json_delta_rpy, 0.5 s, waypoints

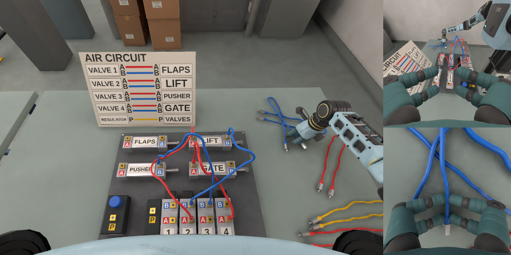R 492 -440 812, 8 3 -100, 35 -94 0, 3, tips 19 -9 109, 19 10 109, -19 11 106, -19 -11 106. L 346 418 1222, 9 -94 -34, -99 -10 1, 25, tips 19 21 109, 19 -21 109, -19 -21 109, -19 21 109. Base. Head 0 57. Camera 122 2 1480, 54 0 -84, 0 -100 0

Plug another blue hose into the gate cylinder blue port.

{"right": {"position": {"x": 2.5, "y": 0.6, "z": 24.9}, "rotation": {"roll": 0.2, "pitch": -0.1, "yaw": 0.0}, "grip": 0.00, "thumb": {"thumb_x": 0.0, "thumb_y": 9.9, "thumb_z": -8.3}, "index": {"index_x": 0.0, "index_y": -14.5, "index_z": -11.1}, "middle": {"middle_x": 0.0, "middle_y": -11.4, "middle_z": -7.4}, "ring": {"ring_x": 0.0, "ring_y": 11.3, "ring_z": -7.4}}, "left": {"position": {"x": 0.8, "y": -1.3, "z": 0.2}, "thumb": {"thumb_x": 0.0, "thumb_y": 0.4, "thumb_z": 0.1}, "index": {"index_x": 0.0, "index_y": -0.1, "index_z": 0.1}, "middle": {"middle_x": 0.0, "middle_y": -0.2, "middle_z": 0.0}, "ring": {"ring_x": 0.0, "ring_y": 0.0, "ring_z": 0.2}}, "base": {"forward": -0.1, "left": 0.0, "turn_left": 0.0}, "head": {"pan": -0.1, "tilt": -0.1}}
